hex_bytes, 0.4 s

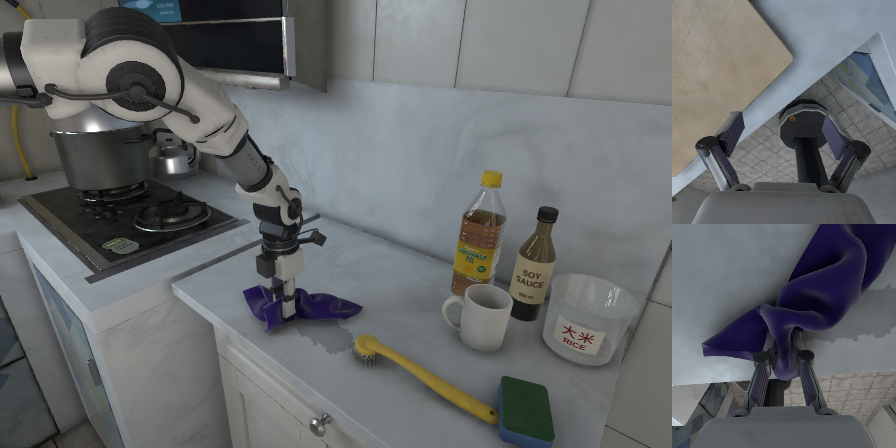R -98 474 623, 0 100 0, 72 -1 -70, 15. L -1103 309 866, 0 100 0, 100 0 7, 96. Camera 497, 0 42 91, 100 -1 0

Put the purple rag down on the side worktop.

8007487FF800800800EA5800800800800800800000
